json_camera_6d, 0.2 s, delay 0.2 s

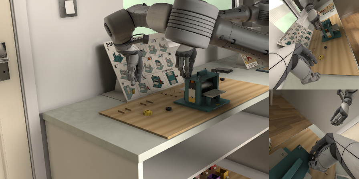R 223 -67 1474, 4 96 29, -58 26 -78, 18, tips 15 32 134, 26 66 136, 7 66 136, -11 44 71. L 2 -33 1229, 3 96 29, -27 29 -92, 29, tips 15 -28 134, 25 -74 135, 7 -74 135, -12 -74 131. Base. Camera 1281, -3 -96 -29
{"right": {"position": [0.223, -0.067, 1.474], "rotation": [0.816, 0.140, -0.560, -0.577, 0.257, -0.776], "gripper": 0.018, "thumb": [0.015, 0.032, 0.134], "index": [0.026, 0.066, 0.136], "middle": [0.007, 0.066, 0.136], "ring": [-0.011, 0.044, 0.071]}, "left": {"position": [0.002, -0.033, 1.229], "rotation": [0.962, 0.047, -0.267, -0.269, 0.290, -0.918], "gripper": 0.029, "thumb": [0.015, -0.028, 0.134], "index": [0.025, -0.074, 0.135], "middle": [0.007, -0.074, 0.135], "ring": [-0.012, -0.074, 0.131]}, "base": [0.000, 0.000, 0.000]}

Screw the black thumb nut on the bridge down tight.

{"right": {"position": [0.222, -0.067, 1.474], "rotation": [0.444, 0.248, -0.861, -0.895, 0.162, -0.415], "gripper": 0.000, "thumb": [0.018, 0.061, 0.123], "index": [0.023, 0.053, 0.130], "middle": [0.006, 0.054, 0.130], "ring": [-0.011, 0.044, 0.066]}, "left": {"position": [0.002, -0.034, 1.228], "rotation": [0.962, 0.047, -0.267, -0.269, 0.290, -0.918], "gripper": 0.029, "thumb": [0.015, -0.029, 0.134], "index": [0.025, -0.074, 0.135], "middle": [0.007, -0.075, 0.135], "ring": [-0.012, -0.074, 0.131]}, "base": [0.000, 0.000, 0.000]}
